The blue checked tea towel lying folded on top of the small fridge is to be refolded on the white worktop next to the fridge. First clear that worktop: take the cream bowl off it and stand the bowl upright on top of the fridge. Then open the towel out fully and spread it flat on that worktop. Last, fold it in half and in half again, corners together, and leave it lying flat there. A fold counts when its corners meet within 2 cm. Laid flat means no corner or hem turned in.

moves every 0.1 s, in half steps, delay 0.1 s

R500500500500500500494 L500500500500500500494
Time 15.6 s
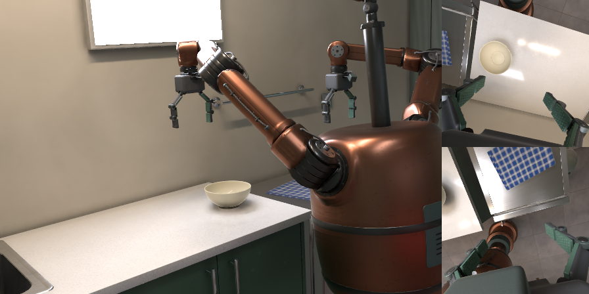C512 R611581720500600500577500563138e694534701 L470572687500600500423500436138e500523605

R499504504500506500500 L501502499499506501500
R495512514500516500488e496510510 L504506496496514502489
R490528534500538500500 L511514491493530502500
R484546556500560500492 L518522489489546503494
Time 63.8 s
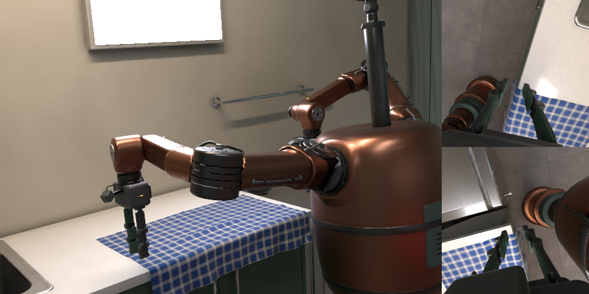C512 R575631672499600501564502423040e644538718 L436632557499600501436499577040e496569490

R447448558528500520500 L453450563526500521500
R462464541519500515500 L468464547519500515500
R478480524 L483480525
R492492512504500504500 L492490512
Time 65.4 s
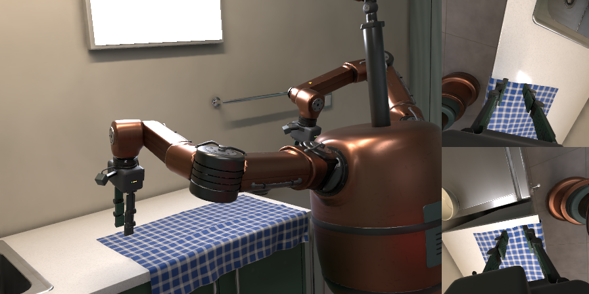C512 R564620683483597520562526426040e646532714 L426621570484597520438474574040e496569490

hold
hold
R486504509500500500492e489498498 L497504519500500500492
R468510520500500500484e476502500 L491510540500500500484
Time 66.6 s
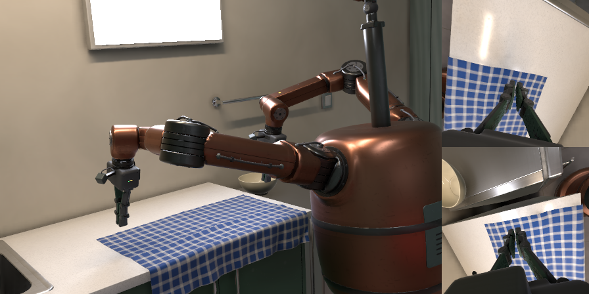C512 R533629701485597520562525425001e624540716 L416629605484597520438475574002e478558515

R394538563e419546491 L465532622
R407544561 L465540609
R426556554 L467556586
R447566546 L468566565
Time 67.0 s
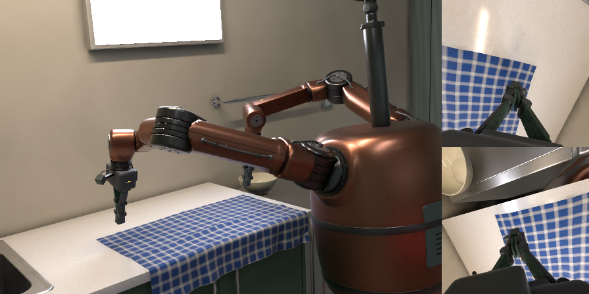C512 R515636712485597520562525425000e609549714 L410636625484597520439475575000e471553537

R466570534 L475568542
R480562522 L481562526
R491546510 L492546512
R497532506 L497532503
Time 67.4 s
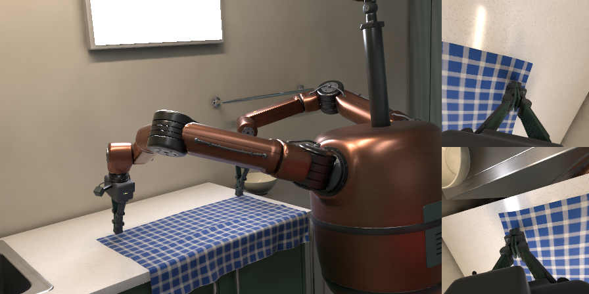C512 R509647717484597520562525425000e602558714 L405647633484597520439474575000e467557549

hold
hold
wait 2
R499504504 L497506503
R493504510 L492506509
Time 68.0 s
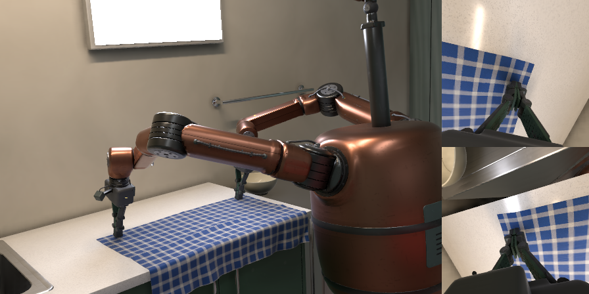C512 R509650718484596520561526426000e602560715 L405650633483596521439474575000e466559550

R483506525 L480506522
R469506540 L468508538e494508557
R459506554 L457508550
R453506563 L453508557
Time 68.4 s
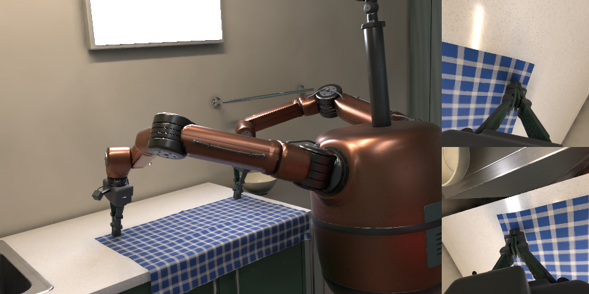C512 R506650721484597520561526426000e600562714 L402650636483596521439473575000e465560555

R451506566 L449508559
R451506566501500501500 L448506560502498504500
R451506566503500503500 L448506560503498508500
R452504565503500506500 L448506560505498510500e506530573
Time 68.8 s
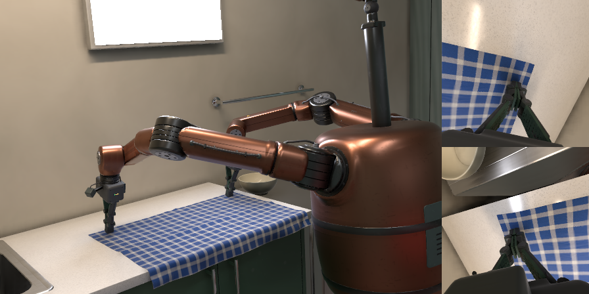C512 R498650731484597520561526425000e593569712 L394650646483596521439473575000e464564569

R451504563 L447506558506498511500
R452504562503500506500 L449506556505498513500
R459504551 L458506546506498511500
R471504538 L469504534503500508500
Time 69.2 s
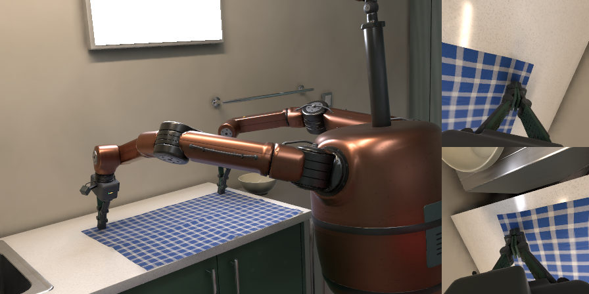C512 R490650742482596521561527426000e585577706 L385650656478595523440468573000e465569582

R483496522 L481496518503500506500
R493484510503500500510 L490486508500500503510
R503464500 L500466497
R512444490500500500525 L508446485499500499525
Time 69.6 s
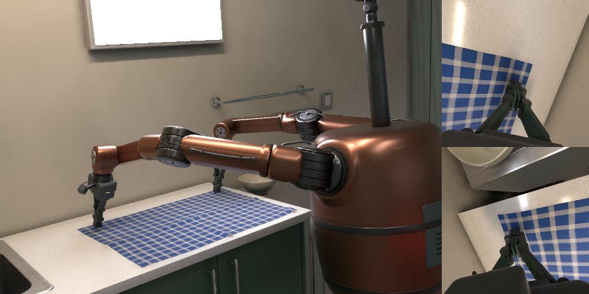C512 R486650747481596521561528426000e579581701 L381649660474593525441465573000e466573587

R531438474497500497500 L520438464494500495500
R552446458490500493530 L533446443490500491530e501448455
R575462438487500488500 L544464416484500485500e500448438
R591474424482500487528 L556476397482500481527e501450422
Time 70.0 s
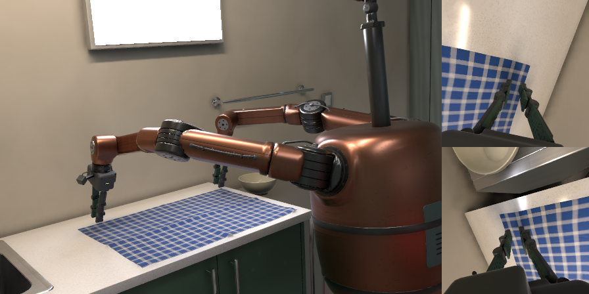C512 R490640743483596520561527425026e585572706 L383640655476595522440468573027e466566582

R604482413482500484500 L564482382479500478500e499460418
R605486412479500484516e577450537 L565486381481500477515e500466419
R604490413481500482500 L565490384479500478500e502474423
R598498419482500484500 L561496391481500480500e502480432
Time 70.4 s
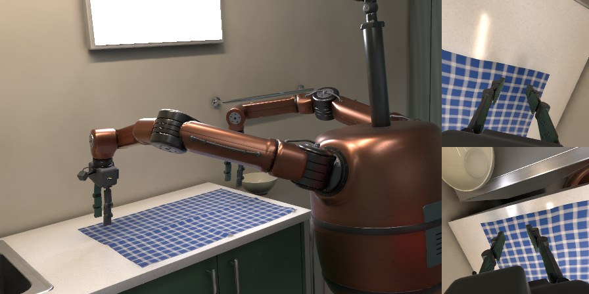C512 R506636730490599511563515424060e599563714 L394637637487598512437483576060e466558568

R582508431485500487500 L551508408484502482500
R563520449487500491500 L538518432487502485500
R537528469490500493500 L524526459
R518528486 L509528481
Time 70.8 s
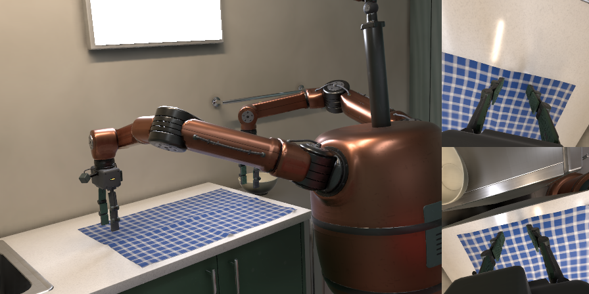C512 R521637718498600503564504423060e609558718 L403637621497600502437496578060e466556556

R505518494
L501508499
hold
hold
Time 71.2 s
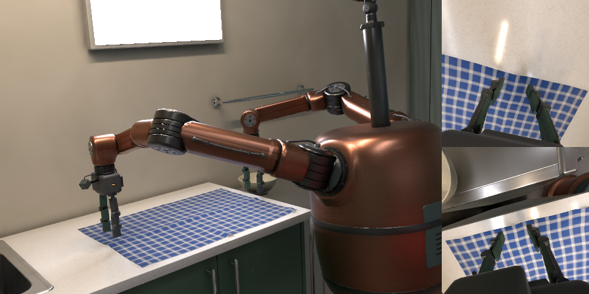C512 R523641716499600500564501423060e610560719 L404641618500600500437499578060e466557555

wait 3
L500498500
hold
hold
L501498501
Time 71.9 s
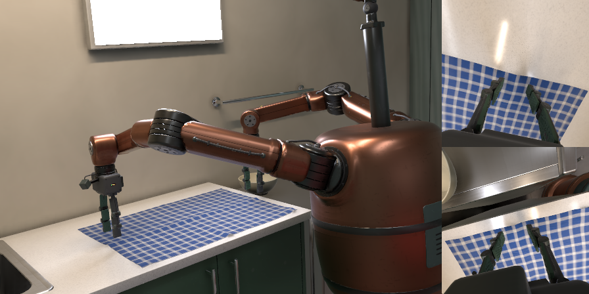C512 R523641716500600500564501423060e610560719 L404641618500600500437499578060e466557555

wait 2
R499512499 L501510499499498499500
R498524496 L501522496
R497542494499500499500 L501540493
R497550494 L501548493
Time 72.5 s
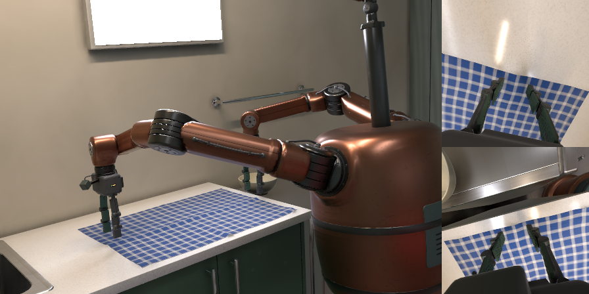C512 R523642716499600500564501423060e609561719 L404642618500600500436500577060e466557556

R498544496 L501542496e496510504
R500532497 L501530499
L500516500
L501510499
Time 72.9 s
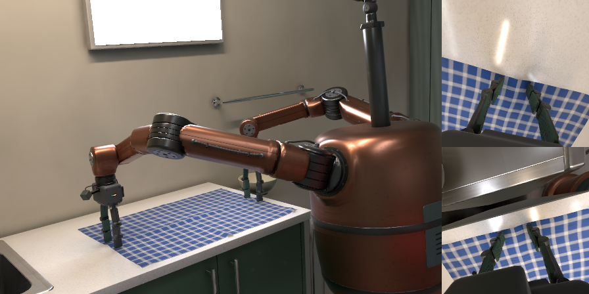C512 R522649715500600500563500423060e607564719 L404649618500600500436500577060e465559556

R500510500
hold
hold
R500510500501500499494 L501510499499500499494
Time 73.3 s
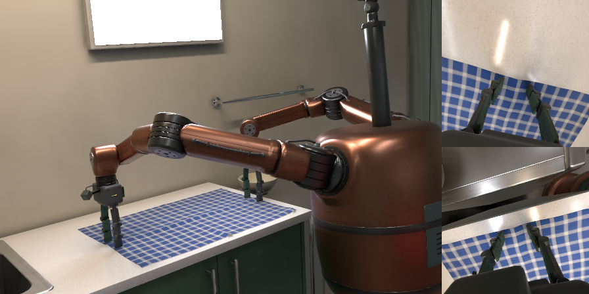C512 R523649715500600500563500423060e607565719 L404649618500600500436500577060e465560557

hold
hold
L500510497
R501510501500500500495 L500510497500500500495
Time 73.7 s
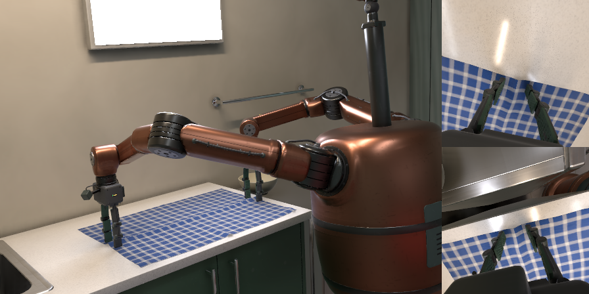C512 R523649715500600500563500423055e607565719 L404649618500600500436500577054e465560557

hold
L500510497499500499490
L500510497499500499505
R501510501501500499490 L499510499499500499495
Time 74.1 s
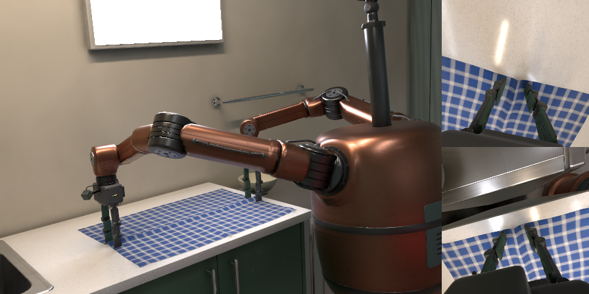C512 R523649715500600500563500423050e607565719 L404649617500600500436500577047e465559556

R501510501501500499490
hold
hold
R501512501500500500490 L500510497500500500490
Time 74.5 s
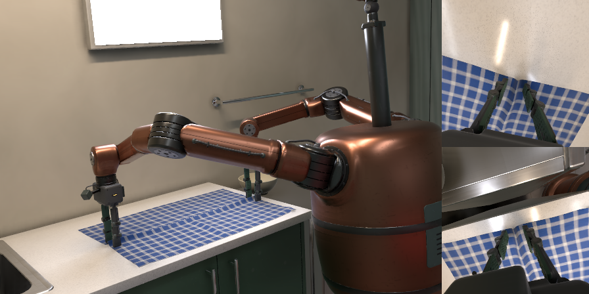C512 R523649715500600500563500423040e607564719 L404649618500600500436500577042e465560557

R501514501500500500490 L500512497500500500490
R501514501500500500490 L500514497499500499490
R501514501500500500490 L499512499499500499490
R500510503499500499490 L500508500499500499490
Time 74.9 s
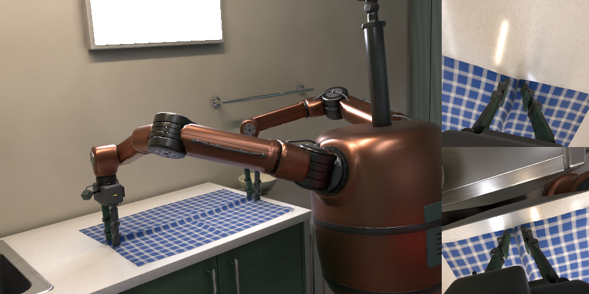C512 R523649715500600500563500423029e607565719 L404649617500600500436500577031e465560556

R500500503500500497490 L500498497500498500490
R501484501501500499490 L500482497500498500490
R501462499501498499492 L499460499500500500491
R501448499501500501494 L500448500500500500495
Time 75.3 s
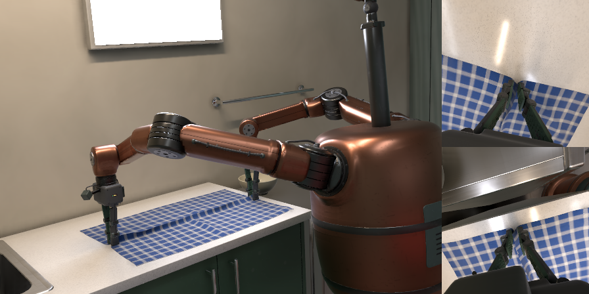C512 R522649715501600500563499422013e607565719 L404649617500600500436500577011e465559556

R503452500 L503452500500500500493
R501470501500500500495 L503470500
hold
L500496500
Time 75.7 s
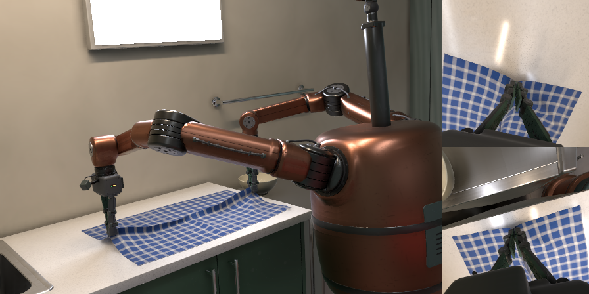C512 R523641715500600500563500423003e608561718 L404641617500600500436500577003e466557555

R501498499
hold
hold
hold
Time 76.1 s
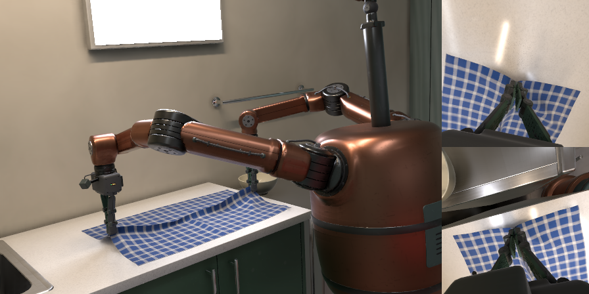C512 R523641715501600500564500423002e608560718 L404641617500600500436500577002e466557555

R500488503501500501500 L500486503501500501500
R500470508504500504500 L499468507504500504500e507484493
R498438517510500509500 L498438517512500508500e510474480
R498410523515500513500 L497410524516500512500e513470471
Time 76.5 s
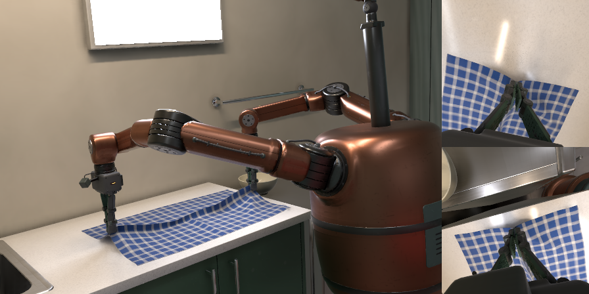C512 R522639715500600501564501423002e609559718 L404639618499600501436499577002e466556554

R496386529521500516500 L496386531521500516500e517466461
R494374533522500517500 L495372536522500517500e518468462
R489368539524500519500 L489368539524500519500e518468468
R482366543525500520500 L484368542525500520500e516470477
